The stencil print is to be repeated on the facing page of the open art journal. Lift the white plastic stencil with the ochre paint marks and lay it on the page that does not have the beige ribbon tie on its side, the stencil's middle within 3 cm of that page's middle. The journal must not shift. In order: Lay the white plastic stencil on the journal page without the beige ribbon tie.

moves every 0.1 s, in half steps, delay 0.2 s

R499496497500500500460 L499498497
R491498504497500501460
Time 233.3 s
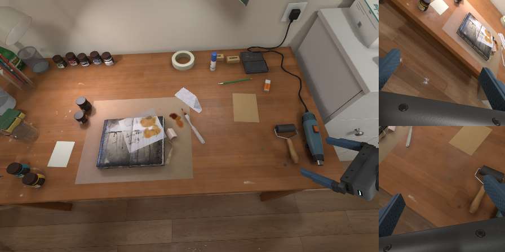C562 R580622291452567557572493569110e687667209 L394606197491556582587464534110e386628038

R475502514492500503460
R454508530486500506460
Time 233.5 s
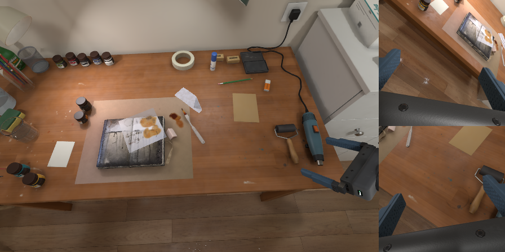C562 R580622291452567557572493569098e687667209 L394606197491556582587464534110e386628038

R431512544480500508461
R418516553477500511500
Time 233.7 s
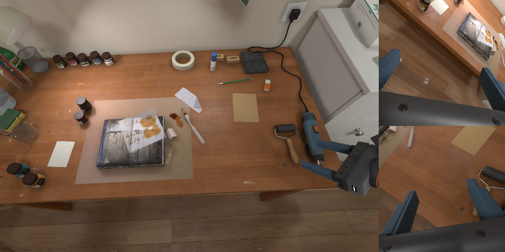C562 R576623293451568554572497569058e686665211 L394606197491556582587464534110e386628038

R412516556476500513500 L502496496
R412516556474500512500
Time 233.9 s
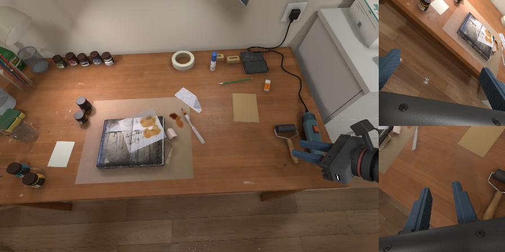C562 R568624299449571549572504569030e684661218 L394606197491557582587464534110e386628038

R413514557474500512500
R417512555477500511500
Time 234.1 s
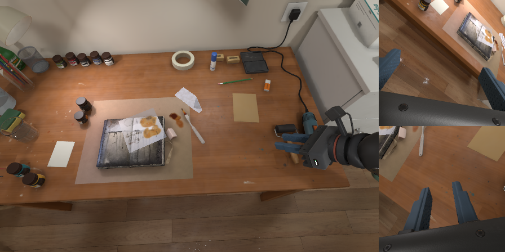C562 R559627305446573542572514568029e681656226 L394606197491557582587464534110e386628038

R426510546479500510500e469434563
R433508540481500511500e464448554
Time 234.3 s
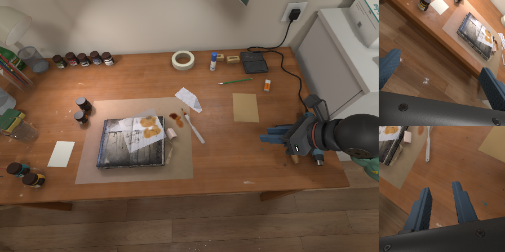C562 R550629311443575535571523566029e677649233 L394606197491557582587465534110e386627038

R437508540482500509500e447480547
R437510542482500509500
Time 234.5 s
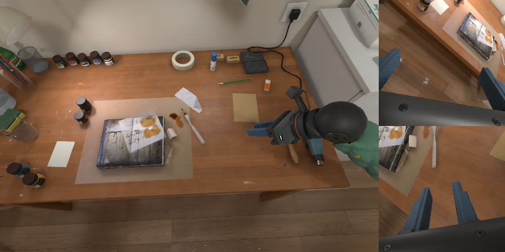C562 R543630316441575530571529564029e674643240 L394606197491557582587464534110e386628038

R435510541481498511500
R429510545479500512500
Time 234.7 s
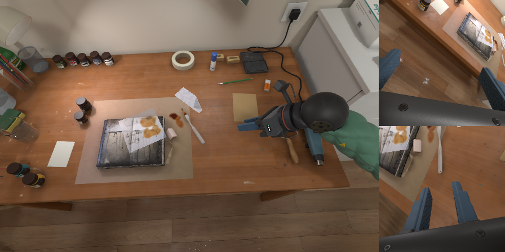C562 R536632320439575525570536562029e670640244 L394606197491556582587465534110e386627038

R421512550477500511500
R413512553477500511500
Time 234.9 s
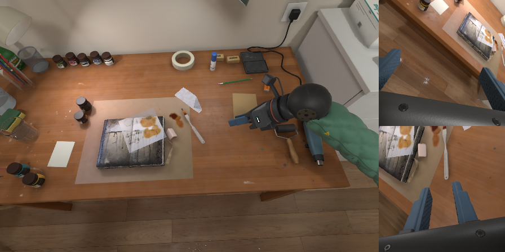C562 R530633325436575519568543560029e663641248 L394606197491557582587464534110e386627038

R410512556476500513500e372524541
R410512556474500512500e369516538
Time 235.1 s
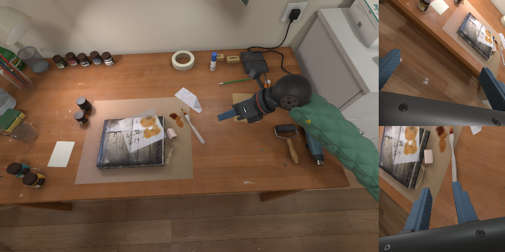C562 R521635331434574512566550555029e652644253 L394606197491557582587464534110e386627038

R412510556475500510500e363512532
R409512557477500511500e354508528
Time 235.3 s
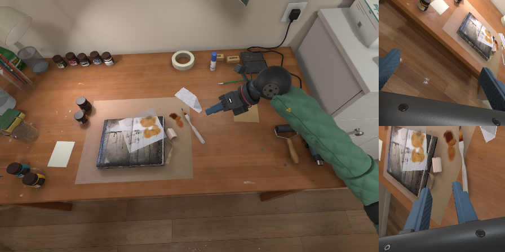C562 R512637337431572505564558550029e640647257 L394606197491557582587464534110e386627038

R411514558477502511500
R410520556477502511500
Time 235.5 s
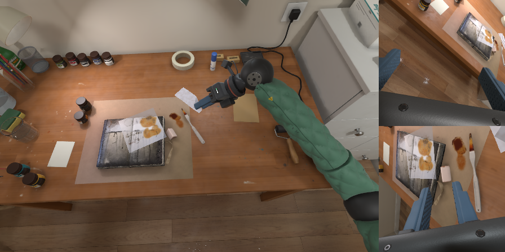C562 R502638343428570498562565545029e627648260 L394606197491557582587464534110e386627038

R409522553477500511500
R411530545476500513500
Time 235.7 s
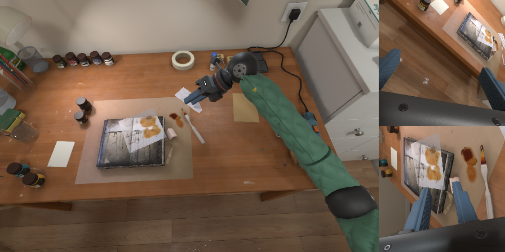C562 R493640350426566492559571538029e613648262 L394606197491557582587464534110e386627038

R417536537474502512500
R429542525478502509500
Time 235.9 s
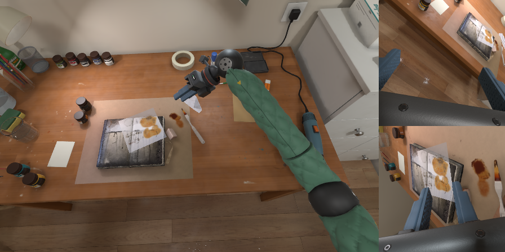C562 R483643356423562486556576532029e600646264 L394606197491557582587464534110e386627038

R438542516483502507500
R450546506488502505500
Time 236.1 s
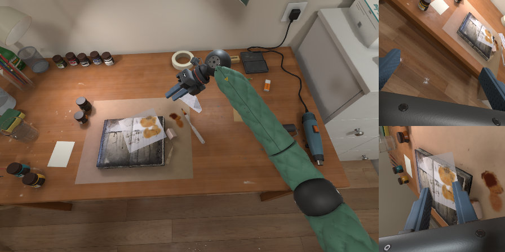C562 R475648359421558480553581524029e588643265 L394606197491557582587464534110e386627038

R459544497491500504500
R470538492494500504500
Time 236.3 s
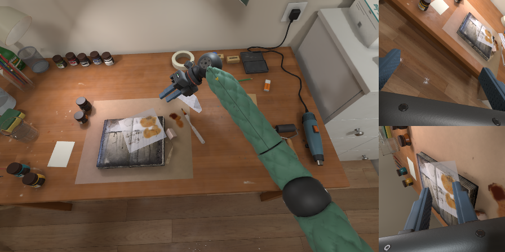C562 R469653361419554477551584519029e579640265 L394606197491557582587464534110e386627038

R479528492
R492514494498502499500
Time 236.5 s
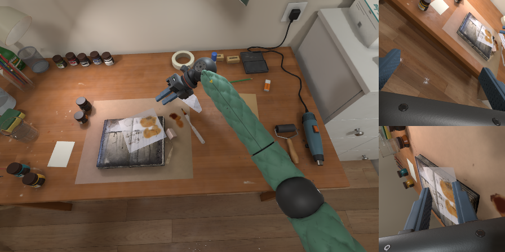C562 R465658361418552475550585517029e573639265 L394606197491556582587464534110e386627038

hold
R502496496500500500500
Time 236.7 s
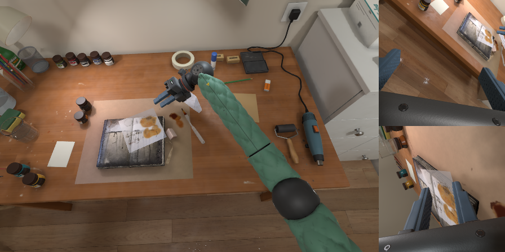C562 R463661360418552475549586516029e571640264 L394606197491556582587464534110e386627038

hold
hold
